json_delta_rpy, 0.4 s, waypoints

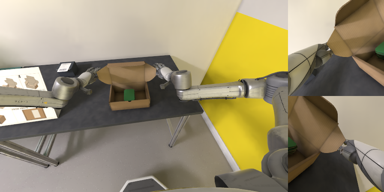R 677 -196 969, 37 8 -93, 91 17 38, 41, tips 30 103 102, 27 155 104, 5 166 110, -19 157 105. L 695 202 969, 36 -12 -93, -89 24 -38, 38, tips 30 -104 102, 28 -154 105, 5 -162 115, -19 -156 105. Base. Camera 134 -12 1453, 66 -10 -75, -15 -99 0

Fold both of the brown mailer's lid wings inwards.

{"right": {"position": {"x": -24.9, "y": 36.6, "z": 6.0}, "rotation": {"roll": 4.8, "pitch": 3.1, "yaw": 0.4}, "grip": 0.38, "thumb": {"thumb_x": -0.2, "thumb_y": 0.4, "thumb_z": -0.7}, "index": {"index_x": 2.0, "index_y": 0.0, "index_z": 0.0}, "middle": {"middle_x": 0.0, "middle_y": 0.4, "middle_z": -0.3}, "ring": {"ring_x": -0.2, "ring_y": -0.5, "ring_z": 0.2}}, "left": {"position": {"x": -27.7, "y": -34.7, "z": 6.0}, "rotation": {"roll": -4.2, "pitch": 3.9, "yaw": -0.4}, "grip": 0.36, "thumb": {"thumb_x": 0.0, "thumb_y": -0.9, "thumb_z": -1.1}, "index": {"index_x": 1.4, "index_y": 0.0, "index_z": 1.0}, "middle": {"middle_x": 0.0, "middle_y": -4.1, "middle_z": -5.2}, "ring": {"ring_x": -0.1, "ring_y": -0.8, "ring_z": -0.6}}, "base": {"forward": -0.1, "left": 0.0, "turn_left": 0.0}}
